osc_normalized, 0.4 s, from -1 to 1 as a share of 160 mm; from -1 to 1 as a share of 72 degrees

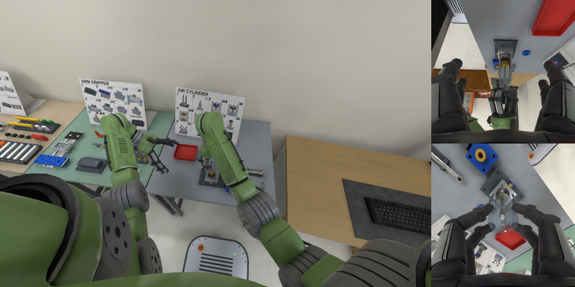R 458 83 193, 1 0 -100, -71 70 0, 28, tips 19 -22 145, 18 22 146, -18 22 145, -18 -22 145. L 449 281 201, 0 -65 -76, 100 0 0, 126, tips 18 74 147, 18 -74 147, -18 -74 147, -18 74 147. Base. Camera 106 13 829, 58 8 -81, 14 -99 0

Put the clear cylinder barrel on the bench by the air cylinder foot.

[0.003, -0.001, 0.229, 0.000, 0.000, 0.000, 0.79, 0.000, 0.000, 0.000, 0.000, 0.000, 0.000, 0.000, 0.000, 0.000, 0.000, 0.000, 0.000, 0.000, 0.000, 0.000, 0.000, 0.000, 0.000, -1.00, 0.000, 0.000, 0.000, 0.000, 0.000, 0.000, 0.000, 0.000, 0.000, 0.000, 0.000, 0.000, 0.000, 0.000, 0.000]
